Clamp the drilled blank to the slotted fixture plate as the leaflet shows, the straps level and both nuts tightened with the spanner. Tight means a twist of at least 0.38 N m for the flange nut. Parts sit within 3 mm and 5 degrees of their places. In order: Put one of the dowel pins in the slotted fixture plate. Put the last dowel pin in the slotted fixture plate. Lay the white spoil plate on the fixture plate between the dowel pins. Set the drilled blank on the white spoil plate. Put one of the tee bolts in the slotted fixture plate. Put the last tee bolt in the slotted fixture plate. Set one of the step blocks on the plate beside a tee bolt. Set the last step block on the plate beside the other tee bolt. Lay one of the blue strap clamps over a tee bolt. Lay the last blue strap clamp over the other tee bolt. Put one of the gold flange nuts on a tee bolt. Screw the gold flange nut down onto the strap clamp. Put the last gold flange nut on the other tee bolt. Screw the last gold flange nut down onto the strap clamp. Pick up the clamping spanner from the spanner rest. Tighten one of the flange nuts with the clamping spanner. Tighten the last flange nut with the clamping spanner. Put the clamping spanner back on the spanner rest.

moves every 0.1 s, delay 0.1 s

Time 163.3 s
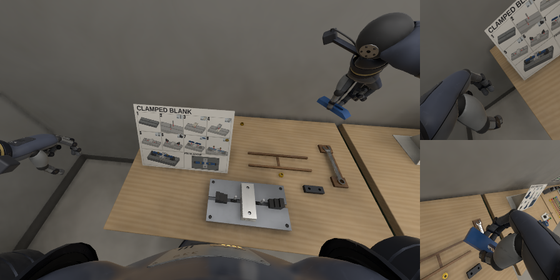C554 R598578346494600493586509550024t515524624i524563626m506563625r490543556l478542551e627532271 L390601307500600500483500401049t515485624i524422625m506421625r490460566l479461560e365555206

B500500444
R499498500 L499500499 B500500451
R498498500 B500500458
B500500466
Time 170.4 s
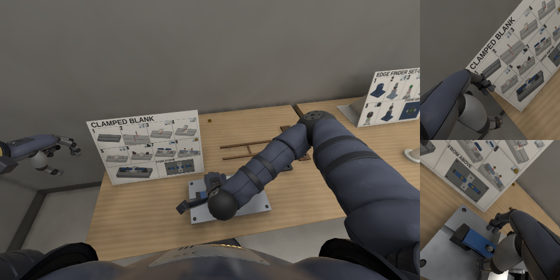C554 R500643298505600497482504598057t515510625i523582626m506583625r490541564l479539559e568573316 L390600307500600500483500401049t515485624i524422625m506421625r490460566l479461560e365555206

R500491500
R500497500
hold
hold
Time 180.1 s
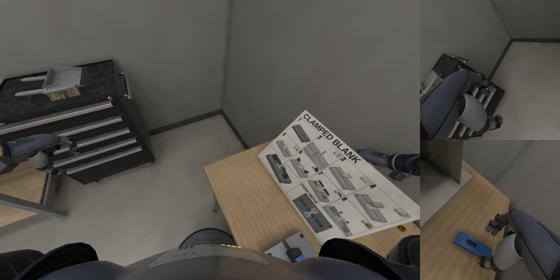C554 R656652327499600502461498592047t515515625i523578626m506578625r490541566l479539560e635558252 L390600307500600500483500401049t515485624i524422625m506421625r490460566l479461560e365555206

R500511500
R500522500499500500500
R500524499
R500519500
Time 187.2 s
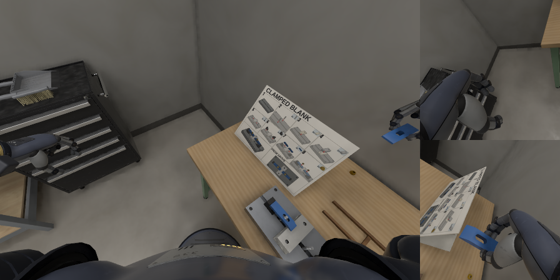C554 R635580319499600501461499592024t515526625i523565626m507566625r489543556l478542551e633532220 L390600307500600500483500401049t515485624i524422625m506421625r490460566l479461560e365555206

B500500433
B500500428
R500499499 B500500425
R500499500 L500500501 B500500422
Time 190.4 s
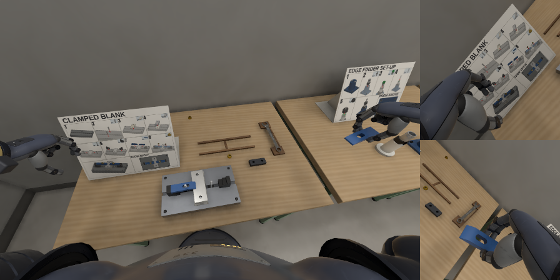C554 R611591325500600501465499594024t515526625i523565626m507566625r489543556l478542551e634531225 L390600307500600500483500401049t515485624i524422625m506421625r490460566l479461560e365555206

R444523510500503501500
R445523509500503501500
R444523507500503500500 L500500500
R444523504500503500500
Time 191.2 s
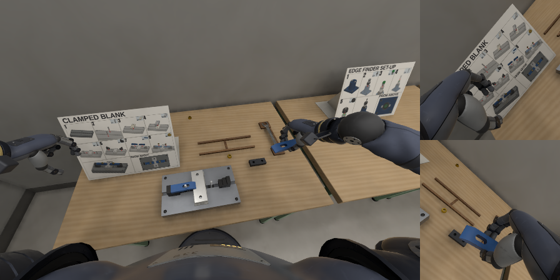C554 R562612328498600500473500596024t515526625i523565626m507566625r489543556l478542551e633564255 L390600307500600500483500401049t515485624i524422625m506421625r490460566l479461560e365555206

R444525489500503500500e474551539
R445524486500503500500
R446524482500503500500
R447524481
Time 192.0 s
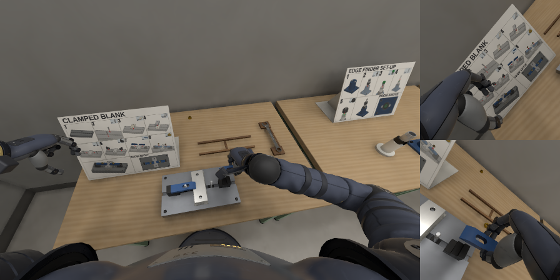C554 R516634314498600500482500598024t515526625i523565626m507566625r489543556l478542551e599606277 L390600307500600500483500401049t515485624i524422625m506421625r490460566l479461560e365555206

R461517484e460524504
R473512488500501500500e472516501
R487506494
R496502498
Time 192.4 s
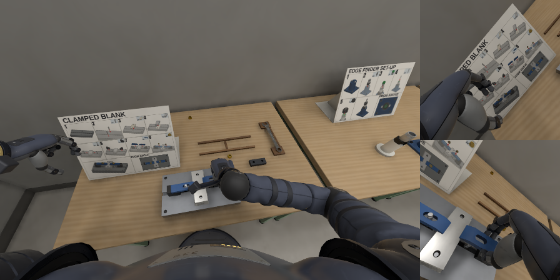C554 R504640309498600500484500599024t515526625i523565626m507566625r489543556l478542551e588613278 L390600307500600500483500401049t515485624i524422625m506421625r490460566l479461560e365555206

hold
hold
hold
R501501500501499501500
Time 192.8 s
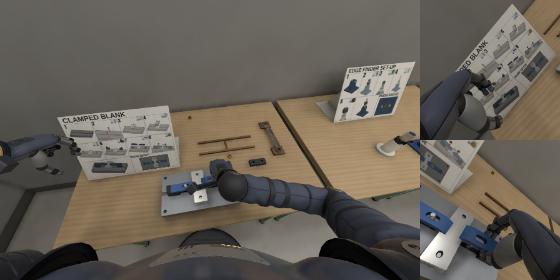C554 R503640309498600500484500599024t515526625i523565626m507566625r489543556l478542551e586614278 L390600307500600500483500401049t515485624i524422625m506421625r490460566l479461560e365555206

R502503499502497502500t502525492m499488495
R503504499501497502500
R502503500501498502500
R501503501
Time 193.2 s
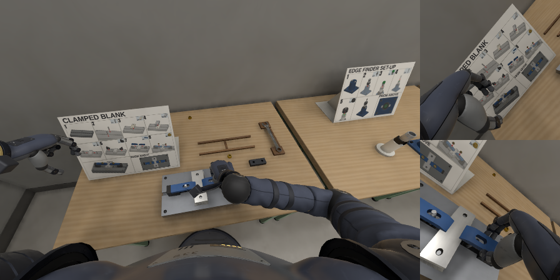C554 R504642309495600502481497598024t515526625i523565625m506566625r489543556l478542551e590613276 L390600307500600500483500401049t515485624i524422625m506421625r490460566l479461560e365555206

R500504500
R500505500
R500505500
R500504500
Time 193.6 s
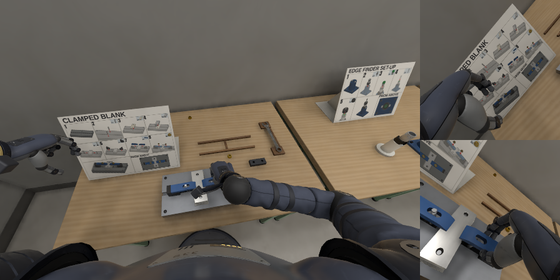C554 R504644309495600502481497598024t515526625i523565625m506566625r489543556l478542551e591613275 L390600307500600500483500401049t515485624i524422625m506421625r490460566l479461560e365555206

R500504499
R500504499
R500504500
R500504500
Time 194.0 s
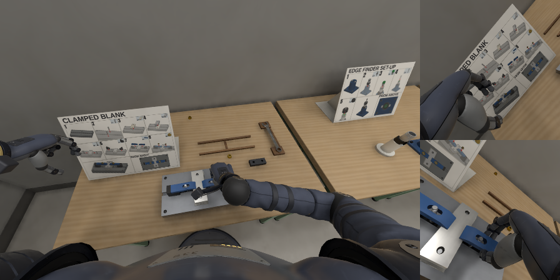C554 R504646309495600502481497598024t515526625i523565625m506566625r489543556l478542551e590613275 L390600307500600500483500401049t515485624i524422625m506421625r490460566l479461560e365555206

R501504500
R501502500
hold
hold
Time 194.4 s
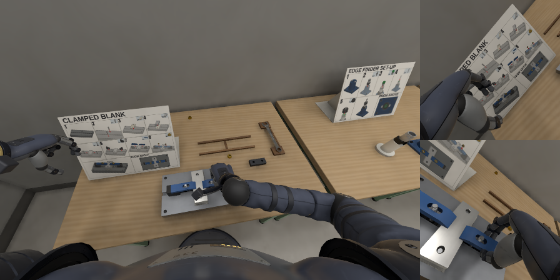C554 R504647309495600502481497598024t515526625i523565625m506566625r489543556l478542551e591614274 L390600307500600500483500401049t515485624i524422625m506421625r490460566l479461560e365555206

R500501500t501513497i500493498m500494498
Rt501500500i500500501m500499500
Rt500499500i500502500m500502500
Rt500498500i499503500m500503500
Rt500497500i500504500m500504500
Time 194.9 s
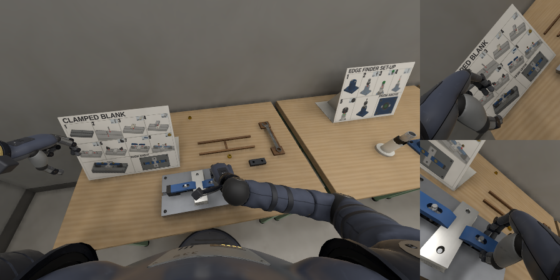C554 R504647310495600502481497598029t515524625i523568626m507568625r489543556l478542551e591614274 L390600307500600500483500401049t515485624i524422625m506421625r490460566l479461560e365555206

Rt500493500i500507500m500508500r500499502l500499501
Rt500489499i501511499m500510500r500499504l501497503
Rt500492499m500508500l501498505
Rr500499506
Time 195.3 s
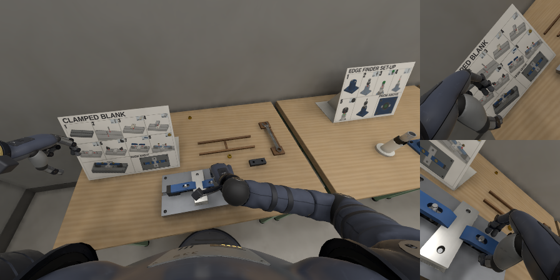C554 R504648309495600502481497598048t515515624i523578625m507578625r490542559l478539554e591614274 L390600307500600500483500401049t515485624i524422625m506421625r490460566l479461560e365555206

Ri500502500
Rr500499504l500501503
Rr500499503
R500494499r500500502l500500502
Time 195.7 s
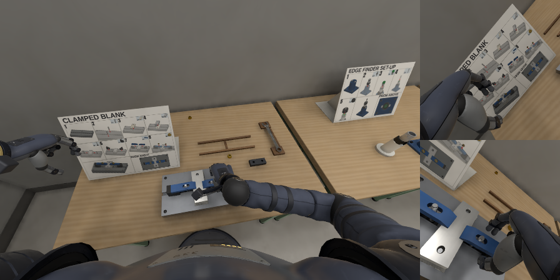C554 R504648309495600502481497598051t515513624i524580625m507579625r490540565l478540557e591614274 L390600307500600500483500401049t515485624i524422625m506421625r490460566l479461560e365555206

R500485499t500501500
R500480500m500501500l501500501e497496510
R500480501l501500501
R500486501
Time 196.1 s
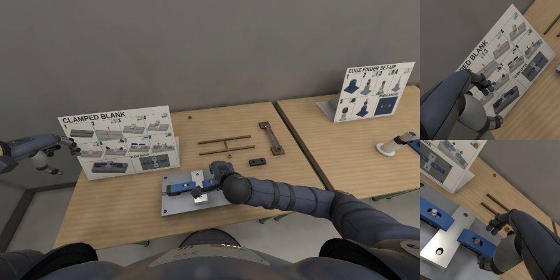C554 R504641309495600502481497598050t515514624i524580625m507579625r490541566l478540559e590613276 L390600307500600500483500401049t515485624i524422625m506421625r490460566l479461560e365555206

R500494500l500499501
hold
hold
Rt500499501i500501501m500499500
Rt500494502i498507502m499490497
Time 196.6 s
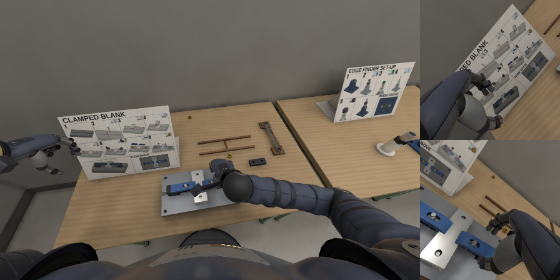C554 R504639309495600502481497598051t515514624i524580625m507580625r490541566l478539560e589612278 L390600307500600500483500401049t515485624i524422625m506421625r490460566l479461560e365555206

Rt500485501i495517501m498471479
Rt500478499i494520499m499466460
Rt501480498i494517497m501478460
Rm501491474
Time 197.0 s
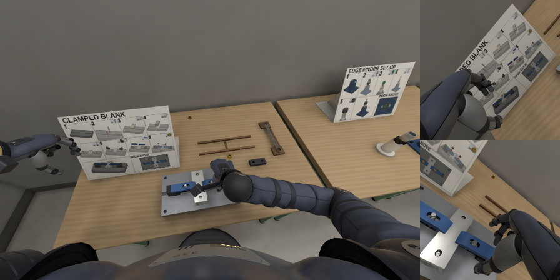C554 R504639309495600502481497598066t515493624i517602625m505545588r490541566l478539560e589612278 L390600307500600500483500401049t515485624i524422625m506421625r490460566l479461560e365555206

Ri498504498m501499488
Rm500499494
Rt500499500m500500496
R501499502t499507501i499497501
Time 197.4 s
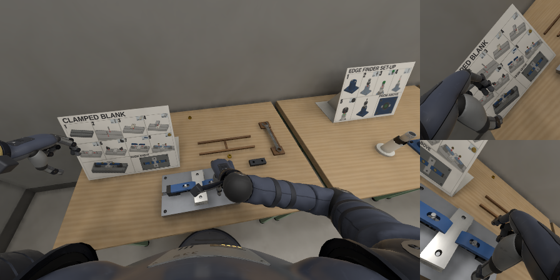C554 R504639309495600502481497598070t515488623i516602625m506544576r490541566l478539560e589612278 L390600307500600500483500401049t515485624i524422625m506421625r490460566l479461560e365555206

R507498513500493499500t500515501i500490500
R514497528499485499500t500514501i500489500
R521497543499478499500t500509500i500491497
R526499552500472499500t500504497i500490487
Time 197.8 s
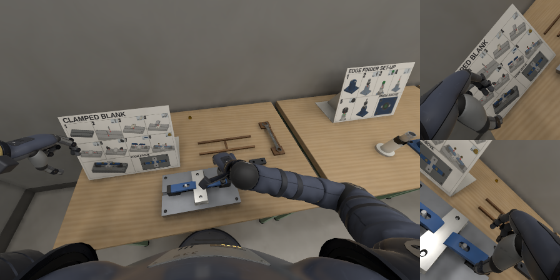C554 R509638320497600500462499592049t515503625i515590625m506544575r490541566l478539560e599604281 L390600307501600500483500401049t515485624i524422625m506421625r490460566l479461560e365555206

R528505555500470499500t500507492i500488483
R526512554500471499500t501512483i501490485
R522526546501476499500t500510484i501490493
R518538537501481500500t501510489i501497498e499491509
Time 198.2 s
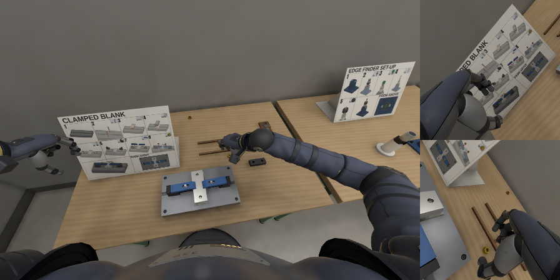C554 R519642340500600499431500572032t516513613i516577608m506544575r490541566l478539560e607592285 L390600307500600500483500401049t515485624i524422625m506421625r490460566l479461560e365555206

R513538526501487500500t500505498e495497508
R509529518501492500500t500506498i501494498m500500498r500500499l501500499
R504517508501495500500t500500499i500498500m500500499r500499500l501500500
Rt500503498i500496499
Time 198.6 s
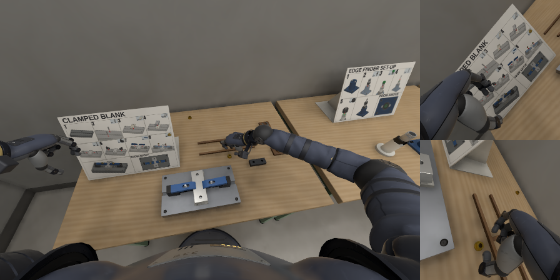C554 R524656350500600500419500558021t516521606i517570606m506544574r490540565l479539559e605590288 L390600307500600500483500401049t515485624i524422625m506421625r490460566l479461560e365555206

Rt501512497i501490497m500500498r500500498l500501498
Rt500502501i500500501m500500501r500500501l500501500
R500502500r500500501l500500501
R500511501499498500500i499506502l500500501
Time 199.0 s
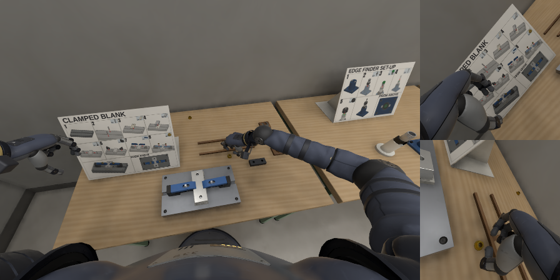C554 R524657350500600501419500558016t516525606i517568607m506543574r490540566l479539559e605590289 L390600307500600500483500401049t515485624i524422625m506421625r490460566l479461560e365555206

R500521502499496500500t500498500
R500523502
R500519501500498501500
R500516500
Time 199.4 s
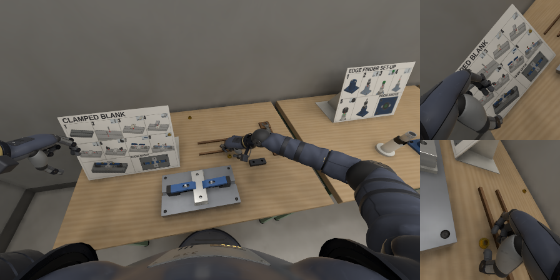C554 R524665351500600499416500555019t516523606i517571607m506544574r490540566l478539559e602593289 L390600307500600500483500401049t515485624i524422625m506421625r490460566l479461560e365555206

R500513500
R500508500
R501506499
hold
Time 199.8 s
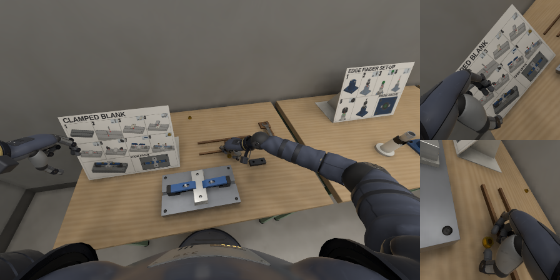C554 R524668351498600501416498554018t516523606i517570607m506544574r490540566l478539559e601595289 L390600307500600500483500401049t515485624i524422625m506421625r490460566l479461560e365555207

Ri499502502
Rt501503500i500499502
R501504500t501505500i500497501
R501502500i501496500
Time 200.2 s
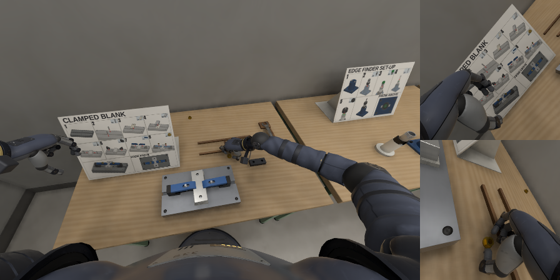C554 R523668351498600501416498554016t517525606i517569608m506544574r490540566l478539559e601595289 L390600307500600500483500401049t515485624i524422625m506421625r490460566l479461560e365555207

Ri500495500
R501500501t500502500i500496500
R501498500i500496501
Rt500502500i500495500
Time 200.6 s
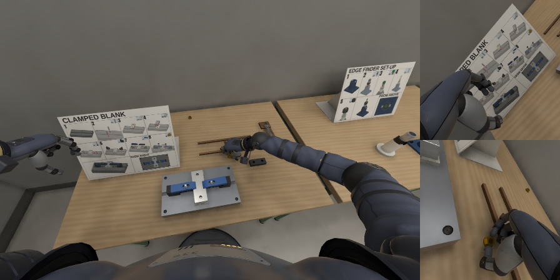C554 R524668351499600500416499554009t517529606i518564608m506543574r490540566l478539559e601594289 L390600307500600500483500401049t515485624i524422625m506421625r490460566l479461560e365555206

Rt500503500
R500500500t500503500i501495500
Rt500504500i500495500
Rt500500499i500499499
Rt501502498i501498498m500500498r500501498l501500499
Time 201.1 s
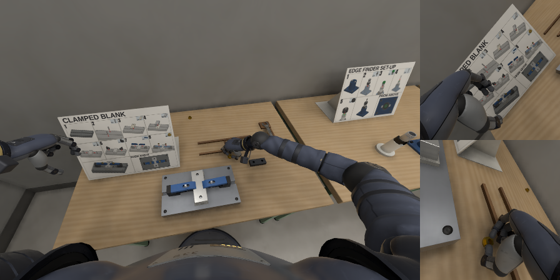C554 R524668351499600500416500554005t517531607i518559609m506543574r490540566l478539559e601594289 L390600307500600500483500401049t515485624i524422625m506421625r490460566l479461560e365555206

Rt501503498i501497497m500500497r500500497l501500497
Ri501496498m500500497
Rt500503499m500500497r500500497
Rm500500497r500500497l500500498
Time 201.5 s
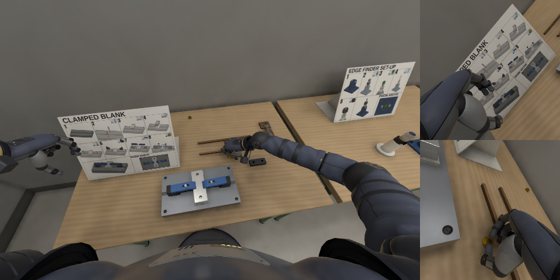C554 R524668351499600500416500554005t518532606i519560608m506544572r490540564l479540557e601594289 L390600307500600500483500401049t515485624i524422625m506421625r490460566l479461560e365555206

Rm500500497l500500498
Rm500500497r500500497l500501498
hold
Rm500500497r500501498l500501498
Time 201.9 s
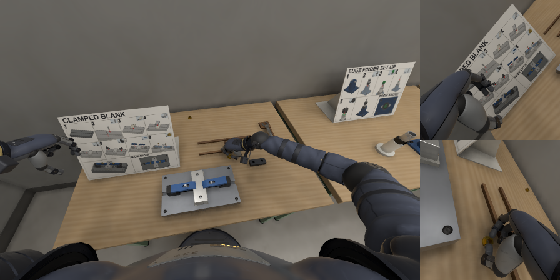C554 R524668351499600500416500554004t518532606i519560608m506544567r490540559l478541554e601594289 L390600307500600500483500401049t515485624i524422625m506421625r490460566l479461560e365555206

hold
R500500500
R500493500m500501499r500501499
R500483500
R500470500500499500500
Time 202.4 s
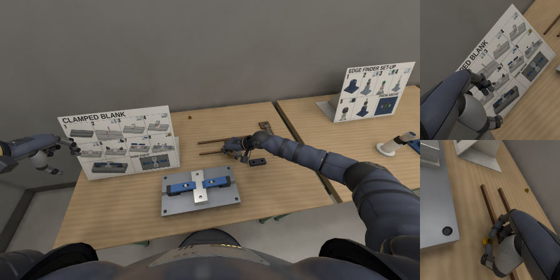C554 R524664350499600500416500554005t518532606i519560608m506544565r490541558l478541553e602593289 L390600307500600500483500401049t515485624i524422625m506421625r490460566l479461560e365555206

R499460499500497500500
R494456489500496500500
R486458477500495500500
R479470464500495500500
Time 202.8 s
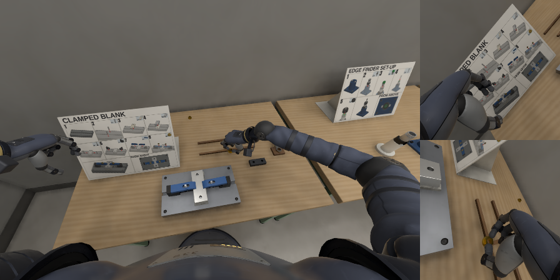C554 R521647346499600500413499550005t518532606i519560608m506545565r490541558l478541553e607587289 L390600307500600500483500401049t515485624i524422625m506421625r490460566l479461560e365555206

R475483456500494500500
R473492451499494500500
R472493451499494500500e495506500
R473494452499495500500
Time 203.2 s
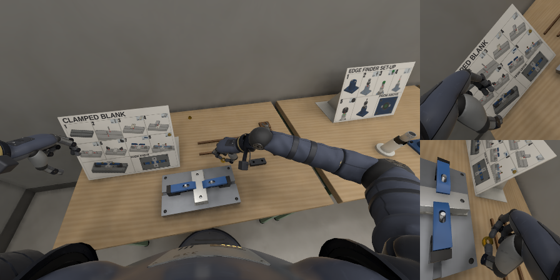C554 R510642326499600500409500542005t518532606i519560608m506545565r490541558l478541553e606589288 L390600307500600500483500401049t515485624i524422625m506421625r490460566l479461560e365555206

R475494455500495500500
R479495463500495500500
R485496474
R492498487499498500500
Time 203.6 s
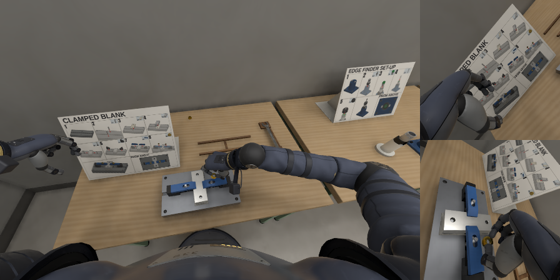C554 R501639310500600500407500537005t518532606i519560608m506545565r490541558l478541553e603593288 L390600307500600500483500401049t515485624i524422625m506421625r490460566l479461560e365555206

R498500496499499500500
hold
hold
R499504500499500500500
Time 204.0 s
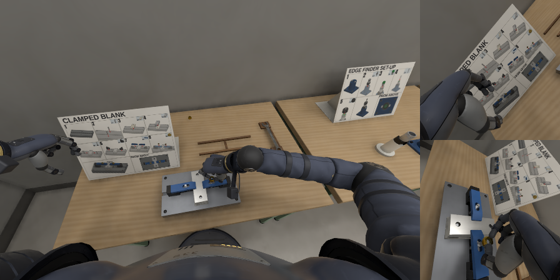C554 R500639309500600499407500536005t518532606i519560608m506545565r490541558l478541553e602594288 L390600307500600500483500401049t515485624i524422625m506421625r490460566l479461560e365555206

R499509500498500499500
R499511500498500499500
R499509501499500499500
R499506501499500499500
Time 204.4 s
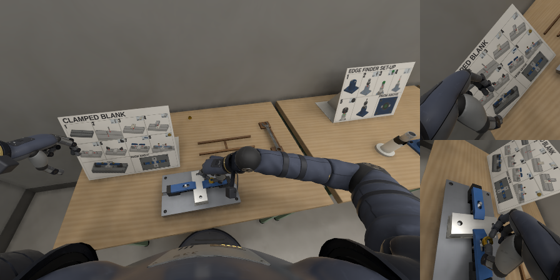C554 R500643309501600497407502536005t518532606i519560608m506545565r490541558l478541553e601595288 L390600307500600500483500401049t515485624i524422625m506421625r490460566l479461560e365555206

hold
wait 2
R500500500
R500502500
R500504500
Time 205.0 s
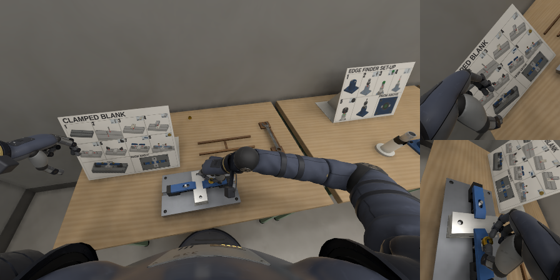C554 R500644309502600496407503536005t518532606i519560608m506545565r490541558l478541553e600595289 L390600307500600500483500401049t515485624i524422625m506421625r490460566l479461560e365555206

R500505500
R501504500
R501504500
R501505499
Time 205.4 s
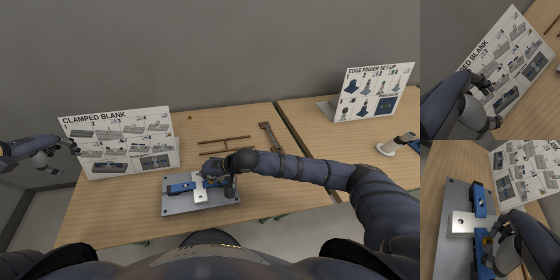C554 R500646309501600496407503536005t518532606i519560608m506545565r490541558l478541553e600596288 L390600307500600500483500401049t515485624i524422625m506421625r490460566l479461560e365555206

R500499500
hold
hold
hold
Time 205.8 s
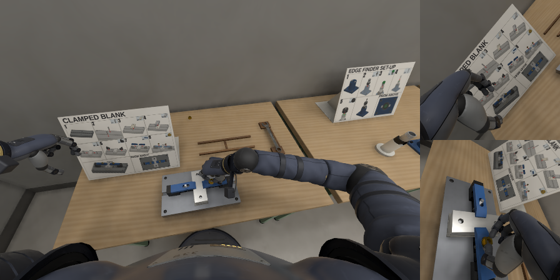C554 R500646309502600496407503536005t518532606i519560608m506545565r490541558l478541553e600596288 L390600307500600500483500401049t515485624i524422625m506421625r490460566l479461560e365555206

hold
hold
R500501499
R500502499
hold
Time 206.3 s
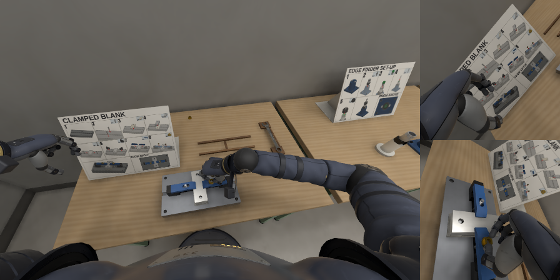C554 R499646309501600496407503536005t518532606i519560608m506545565r490541558l478541553e600596288 L390600307500600500483500401049t515485624i524422625m506421625r490460566l479461560e365555206

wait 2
Ri500499499m500500501r500500501l500500501
Rt500498500i500504500m500500502r500500502l500500502
Rt499498500i501505500m500500503r500499503
R500501500t496498500i505503500m500500503l501499502
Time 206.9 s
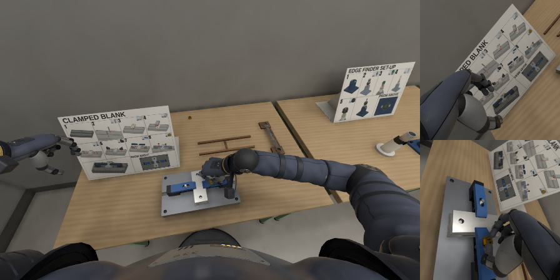C554 R500646309502600496407503536006t518532606i519562608m506545566r490541560l478541554e600596288 L390600307500600500483500401049t515485624i524422625m506421625r490460566l479461560e365555206

Rt491500500i508500500m500500503r500500502l501499502
Rt490502500i510496500r500500502
Rt492503500i506496500m500500502
Rt498504500i502495500l500500501
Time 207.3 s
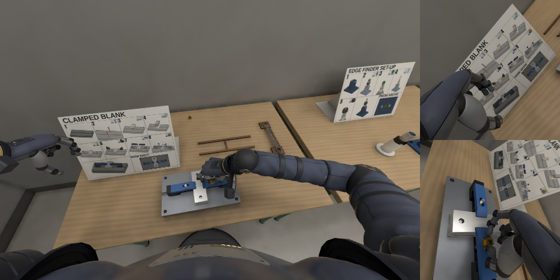C554 R500646309502600496407503536005t507532606i529561608m506544570r490541563l479540556e600596288 L390600307500600500483500401049t515485624i524422625m506421625r490460566l479461560e365555206

Rt502506500i497493499r500500501
Rt505507499i496493498m500500501l500500501
Rt505505499i496495498r500500501
Rl500500501
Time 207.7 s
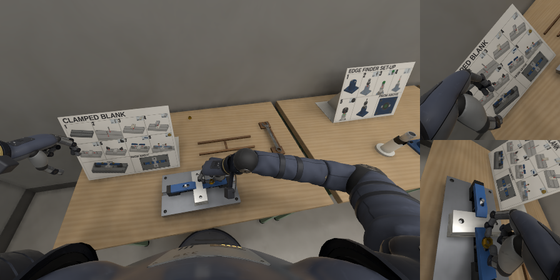C554 R499646309502600496407503536000t508536607i527557608m506544571r490541563l479540557e600596288 L390600307500600500483500401049t515485624i524422625m506421625r490460566l479461560e365555206

Rt506503498i496496498r500500501
Rt507503498i496496498
Rt507503497i495497497
Rt507504497i495496497m500500501
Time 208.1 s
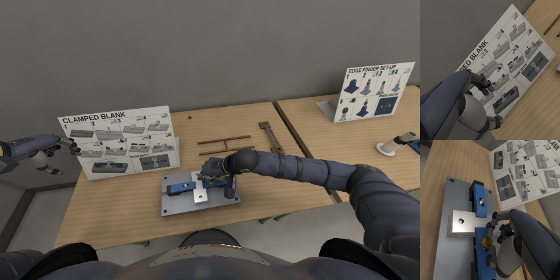C554 R499646309502600496407503536003t512534607i524559609m506544571r490541564l478540558e600596288 L390600307500600500483500401049t515485624i524422625m506421625r490460566l479461560e365555206

Rt507504497i496496497
Ri497495497
Rt505505498
Rt502499500i498501500
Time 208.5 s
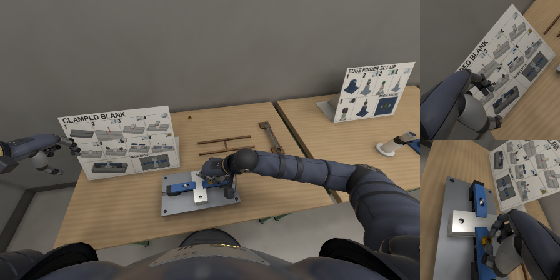C554 R500646309502600496407503536004t518533607i519560608m506544572r490541564l478540558e600596288 L390600307500600500483500401049t515485624i524422625m506421625r490460566l479461560e365555206

Rt502498500i499504500
Rt501497499i499505500
R500501500t498498500i503504500
Rt492500500i507500500
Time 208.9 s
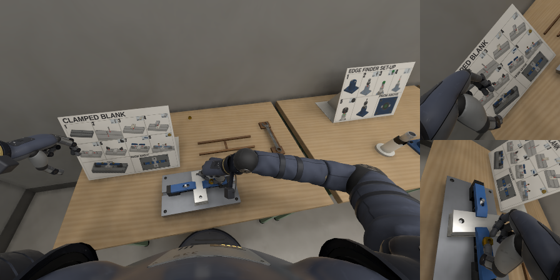C554 R500646309502600496407503536009t519530606i518565608m506544572r490541564l478540558e600596288 L390600307500600500483500401049t515485624i524422625m506421625r490460566l479461560e365555206

Rt488502500i510497500
Rt489502500i509496500
Rt494503500i504495500
Rt501505499i500494498
